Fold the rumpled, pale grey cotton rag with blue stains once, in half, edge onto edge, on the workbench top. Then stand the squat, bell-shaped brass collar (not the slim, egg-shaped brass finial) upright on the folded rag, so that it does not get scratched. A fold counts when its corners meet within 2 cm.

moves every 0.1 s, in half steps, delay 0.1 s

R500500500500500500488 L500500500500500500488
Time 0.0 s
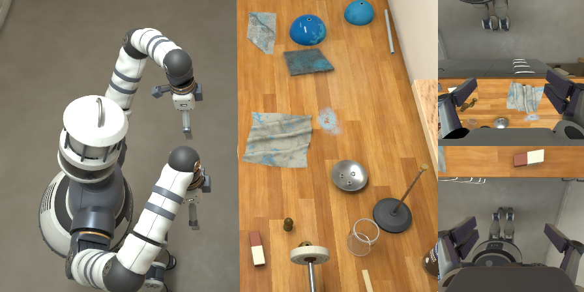C558 R465762365500600500498500400120e431726310 L461751426500600500502500600120e425723475

R512514523502488498500 L518518514500516500500
R532534557507472493475 L544546537500544500475
R550552589510456492500 L566568558500564500500
R556558601510452490463e552530555 L573576565500572500463
R554560600511450488500e554534557 L571576565500574498500
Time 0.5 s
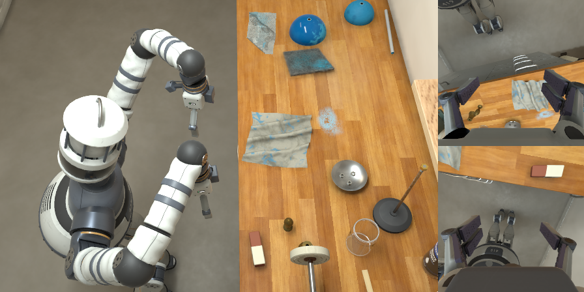C558 R472770378503600505521504402085e439730318 L471762435500600500537500593093e431731482

R554560598512450488486e550538557 L571576563500574498478
R556558601512450488500e545540562 L573574565500574498500
R556560601512452488486e543546563 L573578565502572498486
R554560600513450486500e540550567 L573576563500572498500
R554556600515450487486 L571574563500572498486e518536512
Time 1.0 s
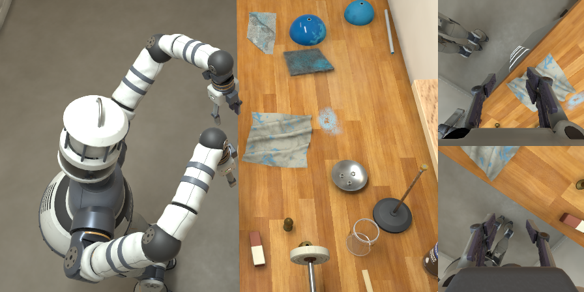C558 R485784402507598516559509420058e450740334 L488780450499600499583501555059e437745489

R554558600512450488500 L571576563500572498500
R554558598512452488487 L573576563503574496486
R554560600513452486500 L573576565501574496500
R556558599513452486500 L573576563501572496500
R542544576511462488500 L556558550501556496500
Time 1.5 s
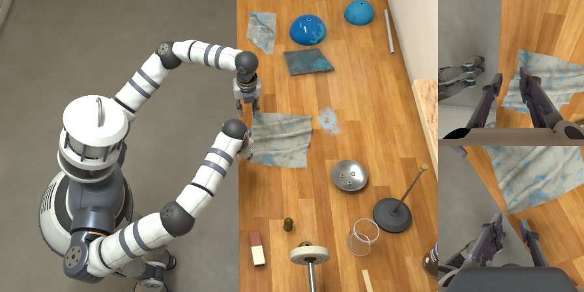C558 R498798425505596528586510451034e454755357 L505798465499600499600501498034e443754489

R523524541 L530530526502530498500
R508506512503494494500 L509506508
hold
hold
R502516502 L502516500
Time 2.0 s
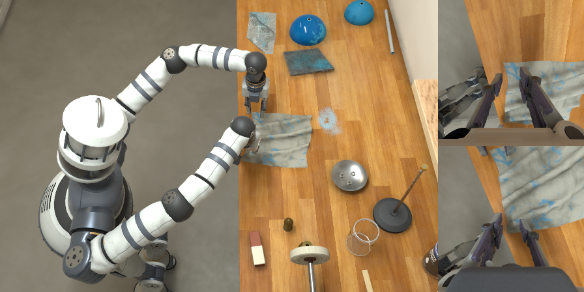C558 R500801431506595531591508459034e453759363 L508802469499600500599501484034e445756488

R498530500 L502530498
R496542499 L500542500
R498540500 L500540500e495522513
R498526500 L500526500
hold
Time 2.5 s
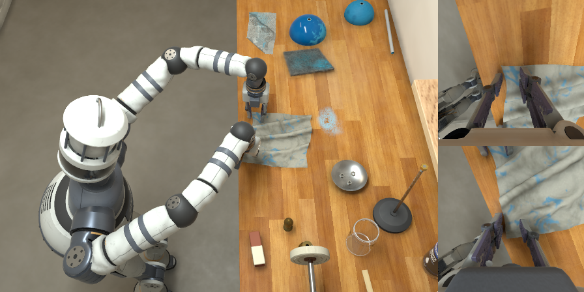C558 R500809431506595531591508459034e455761360 L509810469500600500599500484034e445759490

L500506500500500500500
hold
hold
hold
R500508500 L500508500
R502510500 L500512500
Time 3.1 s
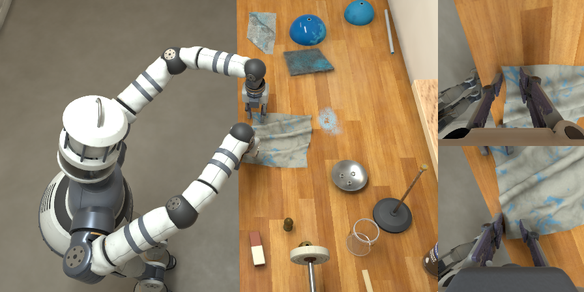C558 R500809431506595531591508459034e455761359 L509810469501600500599499484034e445760490

hold
R502512502
L502512500
hold
hold
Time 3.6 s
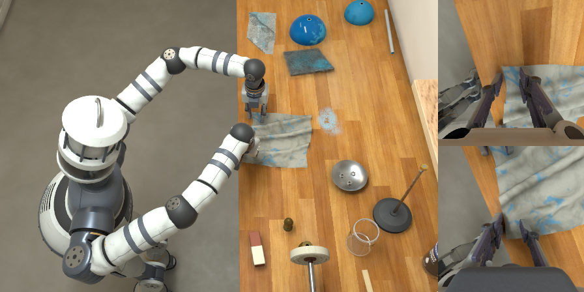C558 R500809430506595532591508459034e455761360 L509810469501600500599499485033e445760490

R502508500500500502491 L502508500499500504492
R504506501500500502483 L502504500499500504483
R504504501 L504504501
R504504501500500500475 L504504501502500502476
R504504501 L504504501
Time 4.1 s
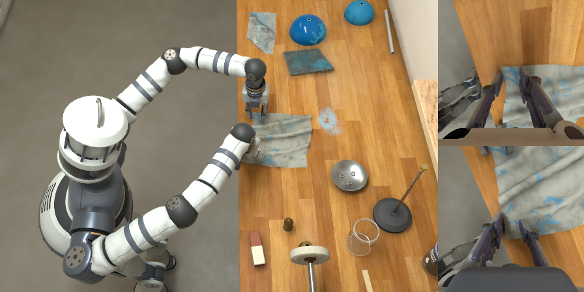C558 R500809431506595532591508459025e455761360 L509810469501600500599499485029e445760490

R508504500500500500490 L504504501502500502490
R508502500500500500495 L504502499500500500495
L504500499
R504502501500500500495 L504500499500500500500
R504502503500500500493 L504502501500500502492
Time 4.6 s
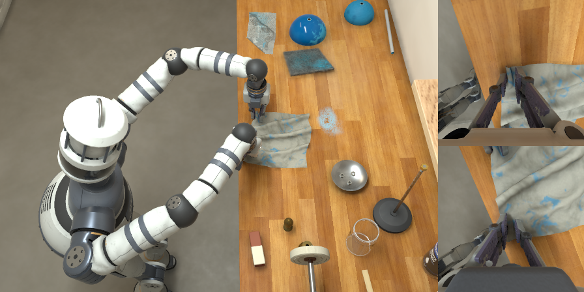C558 R501809430506595531591508459015e455761360 L510810468501600500599499485020e445759489

R506502501500500500495 L504502501500500502491
L502500498500500500495
L502502498
hold
R502502500500500500495
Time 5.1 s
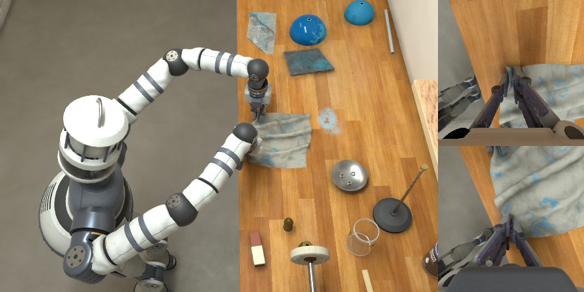C558 R501809430506595531591508459002e454762361 L510810468500600500599500485007e446759488

hold
R500502500
hold
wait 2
R493472484492496498500 L497468483500504500500
R486442469484492497500 L495436462500510500500
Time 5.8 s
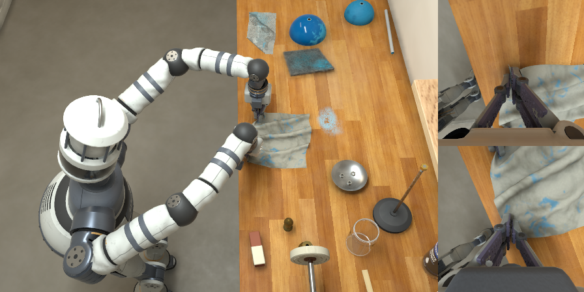C558 R501808430506595530591507459002e454761361 L510809468500600500599500484002e446759488

R479422451476488495500e484458497 L493418442500514500500
R473430442474486497500e487458491 L491428431500514502500
R474436434470486498500 L494436427500514502500e517472454
R472444435472486499500 L494442427500514500500
R480462455480490500500 L495462450500510500500
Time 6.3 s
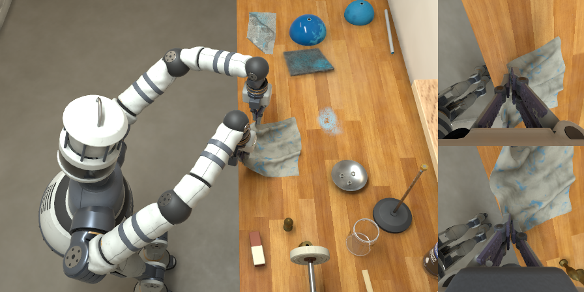C558 R496791417507599511595497469002e451750358 L509791452500600500596500473002e449751478

R490482480490496500500 L496482477
hold
hold
hold
hold
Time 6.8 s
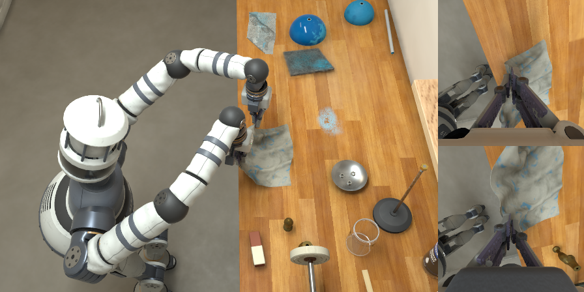C558 R494789414507600507595495470002e450748358 L508789449500600500596500471002e449749477

hold
hold
hold
R526510493502488492500 L518510503500490500500
R553518488505476487500 L535518507500480500500
R572526484508468481500 L547526509500474500500
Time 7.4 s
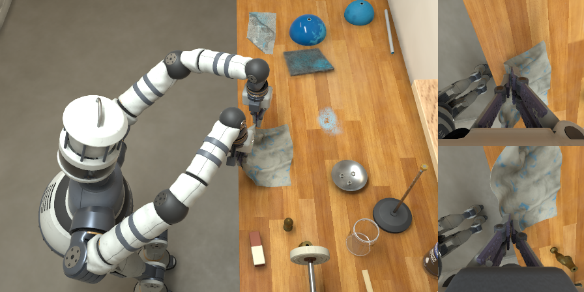C558 R499790413510599509597492477002e451750357 L511790450499600500597501477002e451750474

R574526486508468479500 L547526509500474498500
R572526488507470477500 L543530510501474494500
R568530487505476476500 L541534510502478490500
R566536486505484473500 L541542510501484482500
R560542487506494469500e521518447 L539548510501494474500
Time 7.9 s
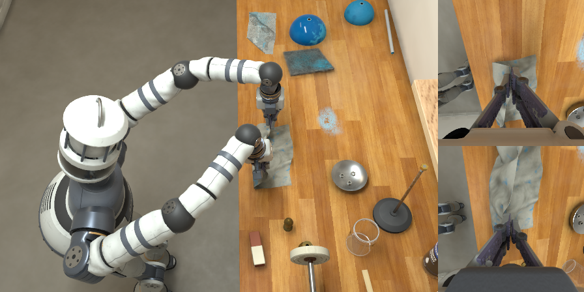C558 R515798410524596517597476498002e455754352 L521798452504600500600496495002e455754469

R555544488505500464500 L535552509498498467500
R551544492505500466526 L529550508498500467526e479526563
R534530494504500478500 L519536506498500477500e485522544
hold
L502500498
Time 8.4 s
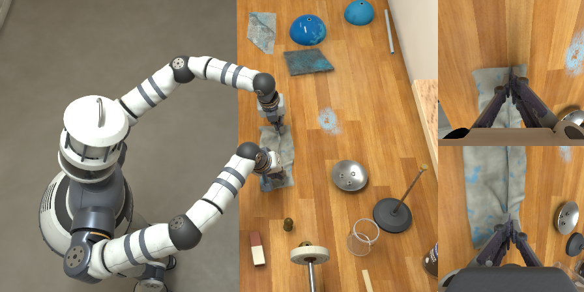C558 R525806408543588520590457497002e458757344 L527807454524597501597476496013e452758480

hold
L500502500
hold
hold
R502500498 L502500500
R516498499 L519498506
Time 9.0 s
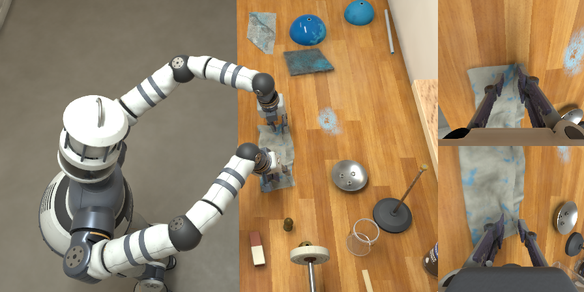C558 R525806408543588520590457497028e458757343 L527807454524597500597476496028e452758480

R533498498 L538498512
R541496498 L550498514
R541498498 L548502514
R529504498 L535506509
R516510499 L522512504
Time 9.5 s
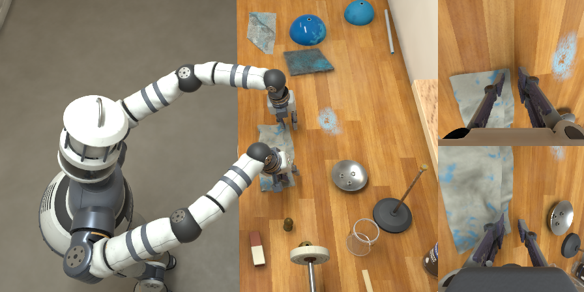C558 R533805407542588520590457497028e458761352 L537807457523597500597477496028e458761469

R506510499 L510510502
R500496498 L502496502
R486458499 L485458501
R473422503 L473424501
R473430505 L474430497
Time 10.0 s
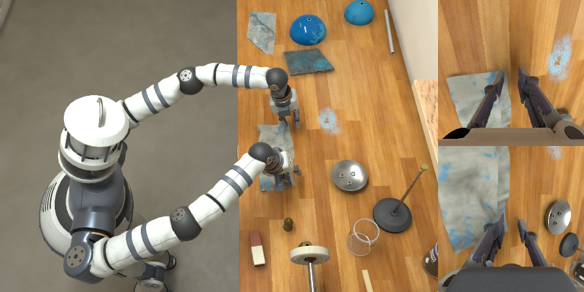C558 R531799407543588520590456497028e457758350 L536801457524597500597476496028e456757470

R485468501500500500500 L486468499
hold
hold
hold
hold
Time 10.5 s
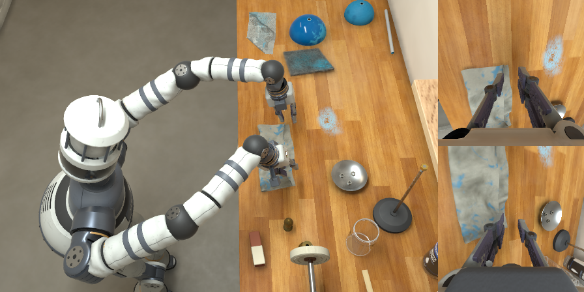C558 R530795407543588520590456497028e456755350 L534797457524597500597476496028e455755470

R501496482507524497507e501490474 L474472517499496506500
R501490464515548495514e503482452 L446442534498490512500
R500482449522564494500e499472445 L423424552497486514500
R498480449524566494521 L417432557499486516500
R500486449521566496500 L416448567499488516500e459480553
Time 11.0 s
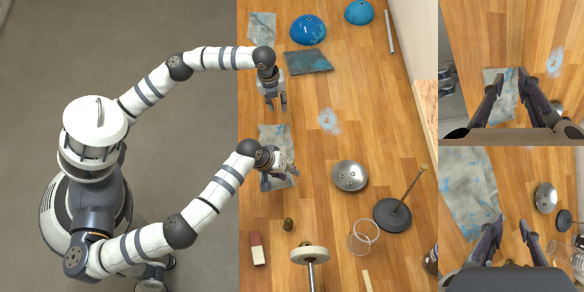C558 R530793399553584513580456460049e455751341 L522786465517599501598483504028e449749477

R500486449521566496506 L415456571499488518500e459488551
R498484449521566496500 L412458575499488516500e454482550
R498482447522566494507 L410458574499488518500e451478541
R498486449522566494500 L412460573499486518500
R500488447522566494500 L418462567499488516500
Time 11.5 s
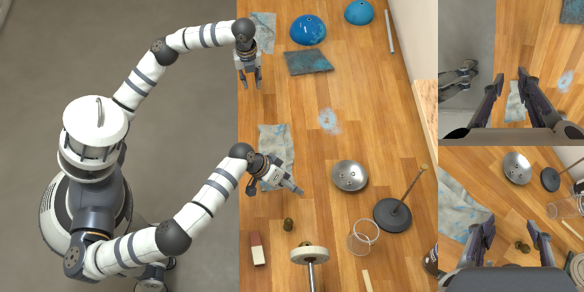C558 R530789387560580497544464418063e453745336 L501775482505600500599495514028e437745489

R499486443521566496500 L444474546500492512500
R498486436521566496500
R497488434521566496500
R499490431522566494500e496492491
R497490432522566494500e500500488 L498500500500500500500
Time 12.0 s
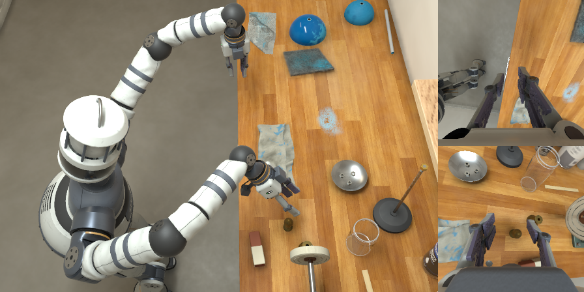C558 R529786372557580479492480402063e451741334 L494772487500600500599500517028e434744492

R497492430520566494500
R499498433519566496500
R502508439519562496500
R512532447517552495500
R523554456513538496500
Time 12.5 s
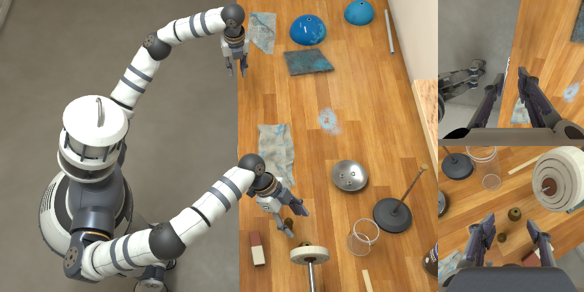C558 R530787357546582466443497418063e451742333 L494772487500600500599500517028e434744492

R520546471506522499500
L502500500
R500502500
hold
hold
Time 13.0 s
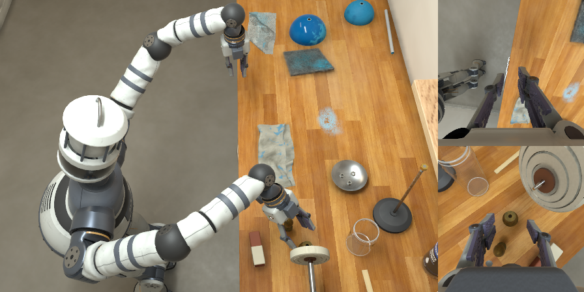C558 R532793353543583464436500423063e453746333 L494772487500600500599500517028e434744492

hold
R512526492
R523550486
R526562483e519538496
R521546486e513530494
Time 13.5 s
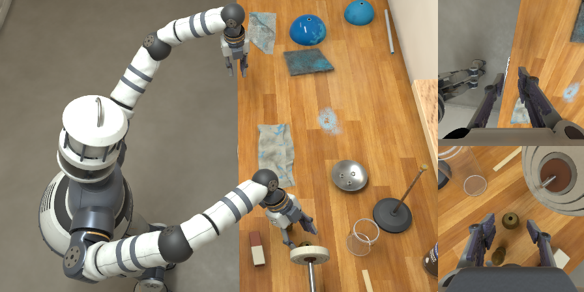C558 R535801351542583464436499423063e456750333 L494772487500600500599500517028e434744492

R510526492e507518493
hold
R500506500
hold
hold
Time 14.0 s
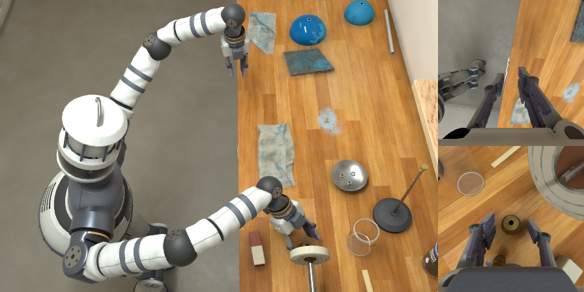C558 R537804350543583464436500423063e457753333 L494772487500600500599500517028e434744492

R500498500500500500460
R500500500500500500460
R500500500500500500460
R500500500500500500460
R500498500500500500460
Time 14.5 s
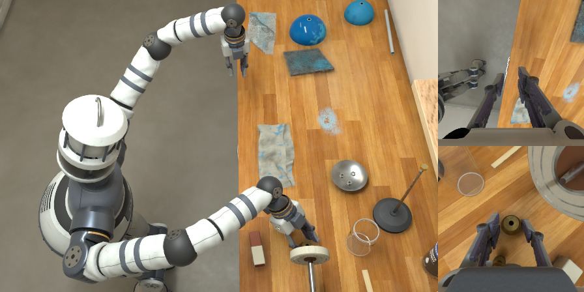C558 R537804350543583464436500423027e457753333 L494772487500600500599500517028e434744492

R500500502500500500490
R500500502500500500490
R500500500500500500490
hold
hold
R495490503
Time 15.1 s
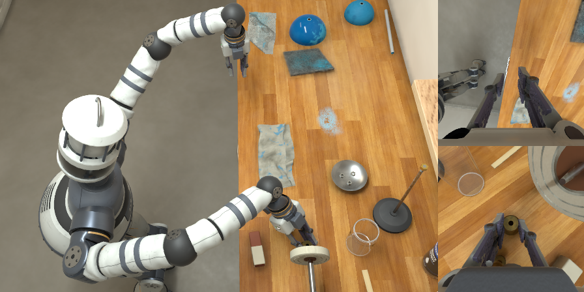C558 R537804350543583464436500423027e457753333 L494772487500600500599500517028e434744492

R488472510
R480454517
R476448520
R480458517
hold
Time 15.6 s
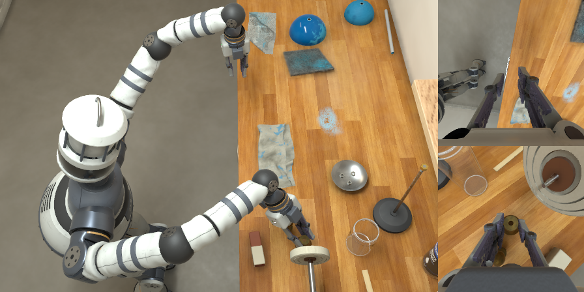C558 R533796353543583464436500423028e454747333 L494772487500600500599500517028e434744492

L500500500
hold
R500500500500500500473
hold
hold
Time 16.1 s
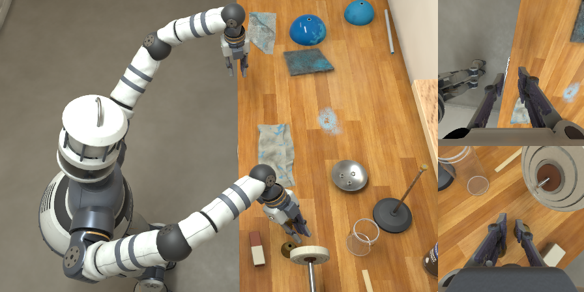C558 R533794354543583464436500423017e454747334 L494772487500600500599500517028e434744492

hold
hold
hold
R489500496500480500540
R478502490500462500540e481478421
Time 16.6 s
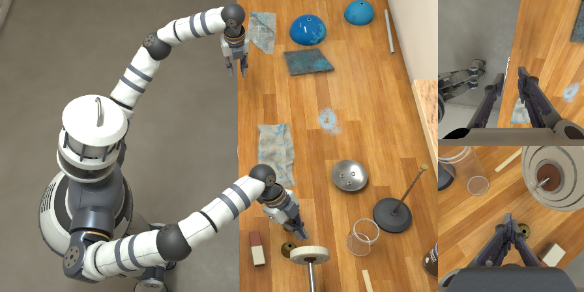C558 R532794354543583464436500423000e453746332 L494772487500600500599500517028e434744492

R470500486500450498540e472476401
R468502488500448500540e470486404
R469500490500446500540e470492413
R469502490502446502530e466502412
R470500488502446502500e469506421
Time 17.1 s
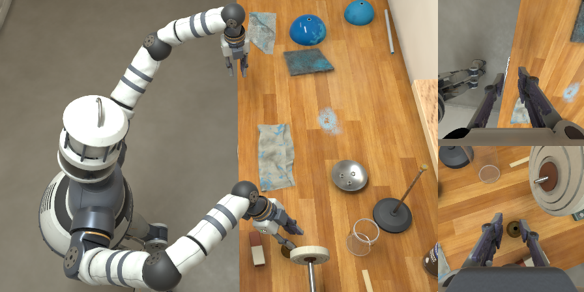C558 R526795351555582484472500404045e446742310 L494772488500600500599500517028e434744492

R474508489502450502500e473518428
R489520494500462500500
R505542495500474502500
R519548498
R520540500
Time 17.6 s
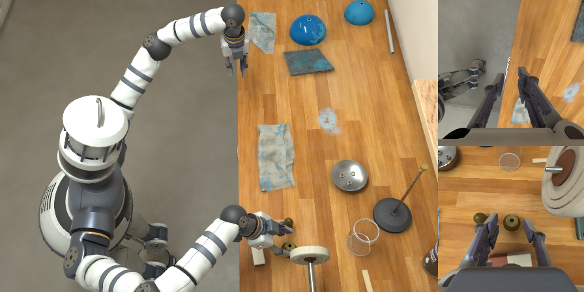C558 R523799349556583502505500400050e444747299 L494772487500600500599500517028e434744492

R512526502
hold
hold
R500500500
hold
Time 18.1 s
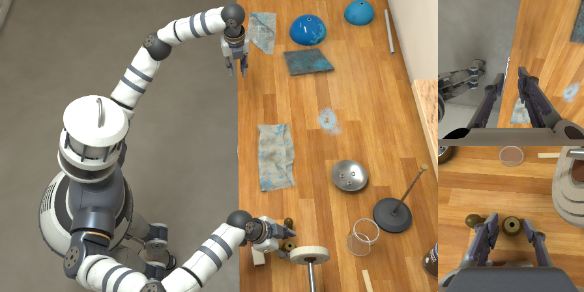C558 R525804349556583503505500400050e445748300 L494772487500600500599500517028e434744492

R502500500500500500460
R500500500500500500460
R500500500500500500460
hold
R500500500500500500460
R500500500500500500472
hold
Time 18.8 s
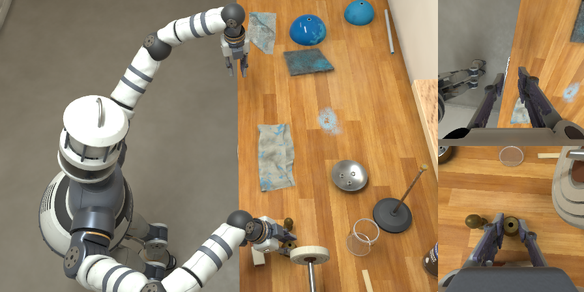C558 R525804349556583503505500400027e445748300 L494772487500600500599500517028e434744492

hold
R494490499
R484472499
R474454499
R472448499
R476460499e484488489
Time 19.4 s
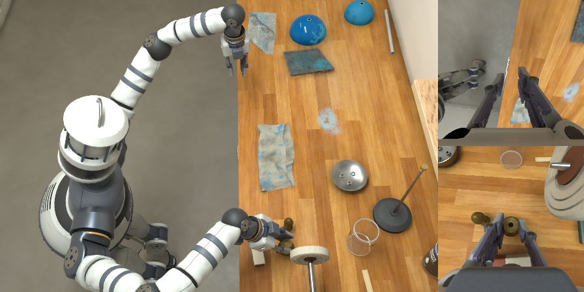C558 R521797349556583503505500400027e442745299 L494772487500600500599500517028e434744492

R488478500e493498493
Re498500498
hold
hold
R481466515500496500500
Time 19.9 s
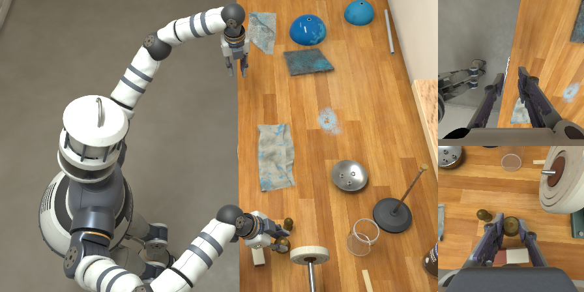C558 R519794349556583502505500400027e441744298 L494772487500600500599500517028e434744492

R467438534500494500500
R472442570500488500500
R492476602500484500500e525484560
R509498622500480500500e540498575
R510502628500480500500e539502581
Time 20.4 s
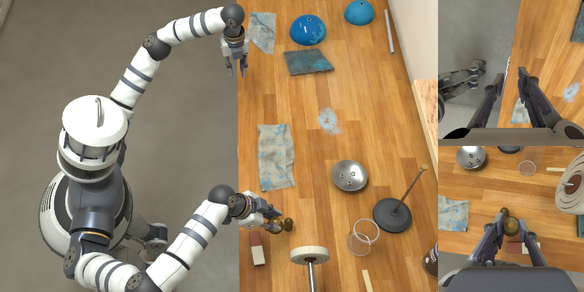C558 R516786366555583508515499401027e443739308 L494772487500600500599500517028e434744492

R508502626502480498500e534502586
R506506625502480498500e530506587
R510510626502482498500e529514593
R510508626500482498500e522516596
R508512626500482498500e519524600
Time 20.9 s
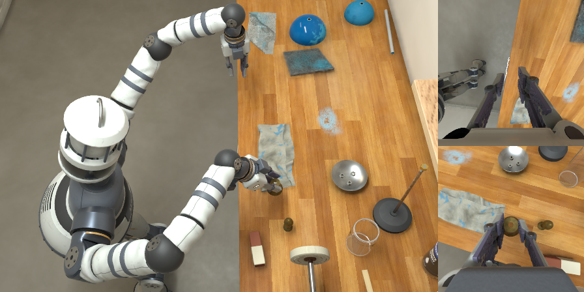C558 R518787396552584516530500405027e451742331 L494772487500600500599500517028e434744492

R508514624501482496500e513528600
R509520622503482496500e509536600
R508528614503484496500e505542599
R506546585502490498500
R504562554
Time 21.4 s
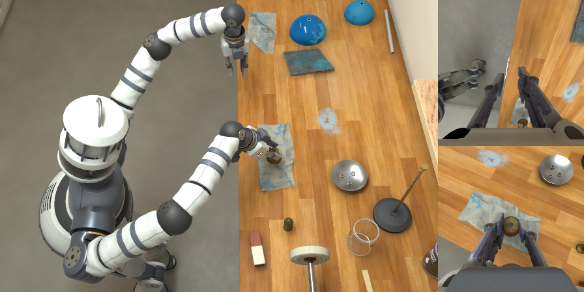C558 R519794423550584523542500409027e453750354 L494772487500600500599500517028e434744492

R503560525
R500546508
R500526500
hold
hold
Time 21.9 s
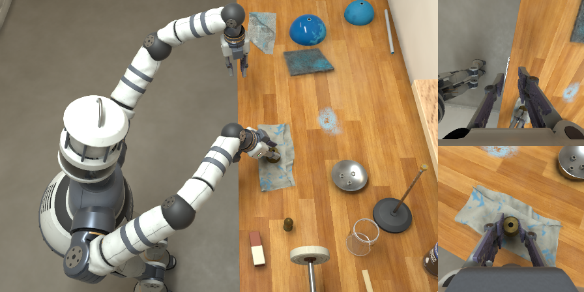C558 R519803427551583524542500409027e454754356 L494772487500600500599500517028e434744492

hold
R500500500500500500533
hold
hold
hold
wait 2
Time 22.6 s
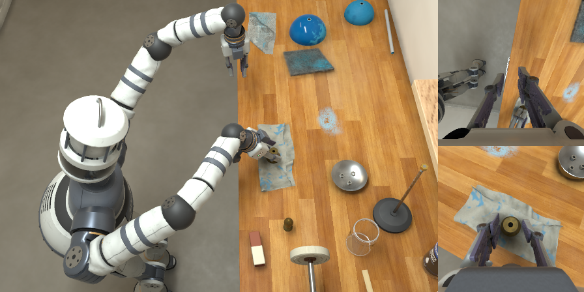C558 R519803427551583524542500409061e454754356 L494772487500600500599500517028e434744492

R498494498
R485470493
R469442484
R456424475e484446456
R450422464e484446448
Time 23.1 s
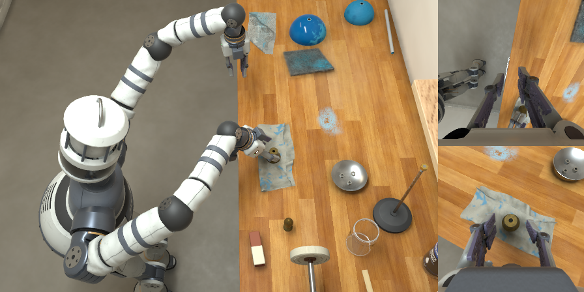C558 R514794424551583524542500409061e452747351 L494772487500600500599500517028e434744492

R444426452e480444437
R436432441e476446426
R433432434
R437436437
R457458457
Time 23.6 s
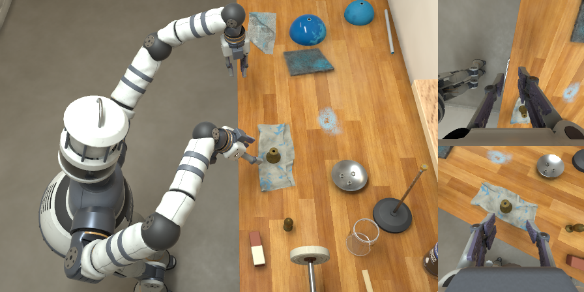C558 R500777411552582524542500409060e446734334 L494772487500600500599500517028e434744492

hold
hold
hold
hold
hold
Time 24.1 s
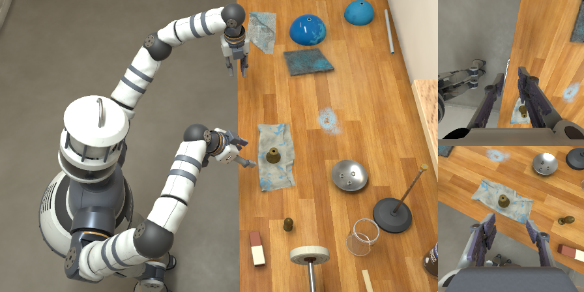C558 R498775408551583524542500409061e444733332 L494772487500600500599500517028e434744492

R500500500
hold
hold
hold
hold
